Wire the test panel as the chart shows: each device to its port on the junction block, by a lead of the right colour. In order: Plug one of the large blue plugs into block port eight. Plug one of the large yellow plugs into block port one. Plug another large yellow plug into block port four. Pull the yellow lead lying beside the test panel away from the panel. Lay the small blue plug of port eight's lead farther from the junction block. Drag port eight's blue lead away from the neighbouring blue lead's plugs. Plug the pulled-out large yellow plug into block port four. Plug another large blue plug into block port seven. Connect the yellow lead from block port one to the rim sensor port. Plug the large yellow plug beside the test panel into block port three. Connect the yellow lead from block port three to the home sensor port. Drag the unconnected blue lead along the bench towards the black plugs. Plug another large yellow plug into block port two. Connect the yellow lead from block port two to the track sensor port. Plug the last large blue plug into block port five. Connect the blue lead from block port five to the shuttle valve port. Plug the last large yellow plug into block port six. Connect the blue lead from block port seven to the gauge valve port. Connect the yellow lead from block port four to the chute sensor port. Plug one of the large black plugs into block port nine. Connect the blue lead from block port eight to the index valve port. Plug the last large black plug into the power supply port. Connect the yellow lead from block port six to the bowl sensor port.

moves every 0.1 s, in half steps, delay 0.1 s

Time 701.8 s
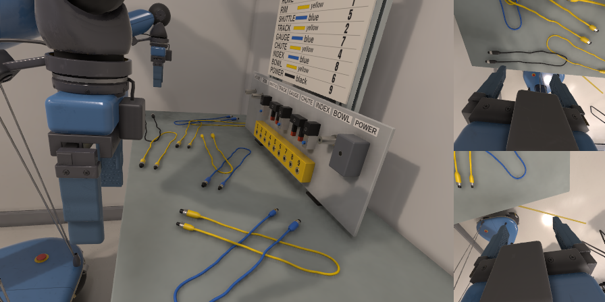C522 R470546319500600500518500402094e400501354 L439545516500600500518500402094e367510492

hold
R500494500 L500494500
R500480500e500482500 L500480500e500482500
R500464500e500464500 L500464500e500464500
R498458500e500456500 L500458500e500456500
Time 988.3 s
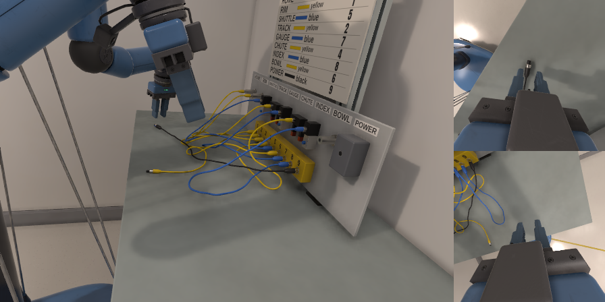C522 R491527357538592504511500401023e413516318 L441576515488598513572500569025e418516433

hold
hold
hold
R498500500 L498500500
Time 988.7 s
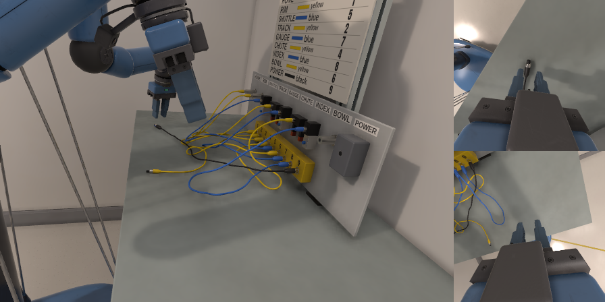C522 R492527357538593504511500401023e413516318 L441576514488598513572500569025e418516433

L498500500
hold
hold
L498508499
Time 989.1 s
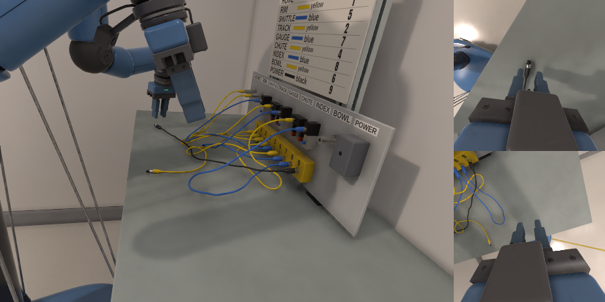C522 R491527357538593504511500401023e413516318 L441576515488598513572500569025e418516433

L497522497502500501500
L497540495503500503500
L497550495503500503500
L498540499
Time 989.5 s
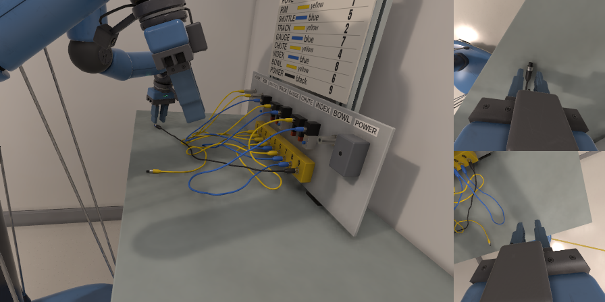C522 R491527357538593504511500401023e413516318 L440583514486598514572500569025e417516432

L500522500
L500508500
hold
hold
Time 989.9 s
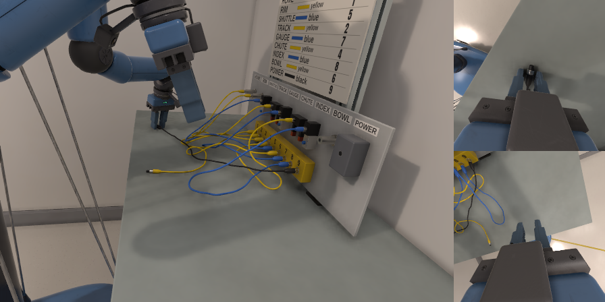C522 R491527357538593504511500401023e413516318 L440587514486598515572500569025e418516433

L500500500500500500474
hold
hold
hold
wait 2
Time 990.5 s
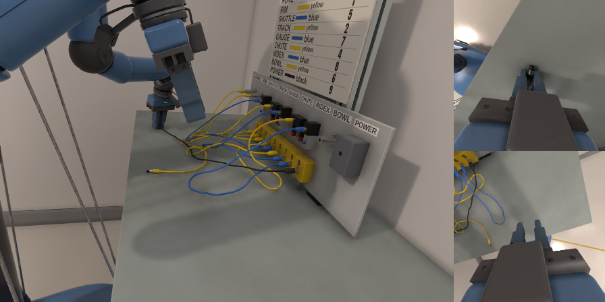C522 R491527357538593504511500401023e413516318 L440587514486598515572500569013e418516433

L500498498
L500494500
L500488500
L504472499
